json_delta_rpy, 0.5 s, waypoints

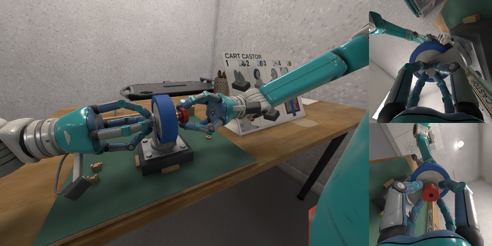R 339 -233 120, 30 95 0, 86 -28 42, 44, tips 0 -29 123, 29 0 123, 0 28 123, -29 0 123. L 364 -148 122, -30 -95 1, -19 5 -98, 17, tips 0 16 123, 15 0 123, 0 -14 123, -16 0 123. Base. Head -41 26. Camera 147 -61 226, 68 -60 -43, -66 -75 0

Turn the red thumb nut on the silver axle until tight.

{"right": {"position": {"x": -0.4, "y": 0.5, "z": 1.1}, "rotation": {"roll": -28.5, "pitch": -56.1, "yaw": 15.5}, "grip": 0.36, "thumb": {"thumb_x": 0.0, "thumb_y": -0.6, "thumb_z": -0.2}, "index": {"index_x": 0.1, "index_y": 0.0, "index_z": 0.6}, "middle": {"middle_x": 0.0, "middle_y": 0.9, "middle_z": 0.0}, "ring": {"ring_x": -0.1, "ring_y": 0.0, "ring_z": 0.0}}, "left": {"position": {"x": 0.2, "y": 0.2, "z": -0.1}, "rotation": {"roll": 0.0, "pitch": -0.9, "yaw": -0.2}, "grip": 0.02, "thumb": {"thumb_x": 1.0, "thumb_y": -9.3, "thumb_z": -4.8}, "index": {"index_x": -10.1, "index_y": 0.0, "index_z": -5.0}, "middle": {"middle_x": 4.0, "middle_y": 13.0, "middle_z": -6.1}, "ring": {"ring_x": 12.2, "ring_y": -3.0, "ring_z": -5.4}}, "base": {"forward": 0.0, "left": -0.1, "turn_left": 0.0}}
